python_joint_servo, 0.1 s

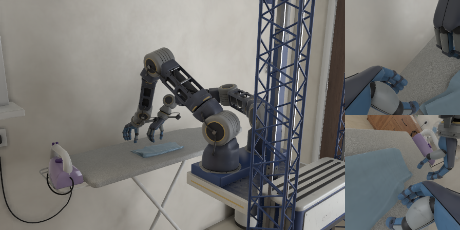R joints 28 85 78 73 -54 56 -58, 785 18 916, 5 -5 -100, 0 100 -5, 38, tips 12 14 104, 18 65 106, 3 65 105, -11 66 103. L joints 21 45 22 107 40 -18 -50, 793 169 944, 10 1 -99, -99 -8 -10, 36, tips 13 -15 105, 17 -63 106, 3 -64 105, -10 -64 102. Torso joints 599. Camera -619 1012 1498, 76 -60 -25, -62 -79 0
right.servo_j([0.487, 1.481, 1.354, 1.280, -0.951, 0.978, -1.005])
right.gripper.move(0.038)
right.move_thumb(0.012, 0.014, 0.104)
right.move_index(0.018, 0.065, 0.106)
right.move_middle(0.003, 0.065, 0.105)
right.move_ring(-0.011, 0.066, 0.103)
left.servo_j([0.369, 0.789, 0.389, 1.861, 0.694, -0.306, -0.866])
left.gripper.move(0.036)
left.move_thumb(0.013, -0.015, 0.105)
left.move_index(0.017, -0.063, 0.106)
left.move_middle(0.003, -0.064, 0.105)
left.move_ring(-0.010, -0.064, 0.102)
torso.move(0.599)

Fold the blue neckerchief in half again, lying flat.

right.servo_j([0.470, 1.490, 1.327, 1.272, -0.978, 0.943, -1.007])
right.gripper.move(0.040)
right.move_thumb(0.012, 0.013, 0.104)
right.move_index(0.018, 0.066, 0.105)
right.move_middle(0.003, 0.066, 0.105)
left.move_index(0.017, -0.064, 0.106)
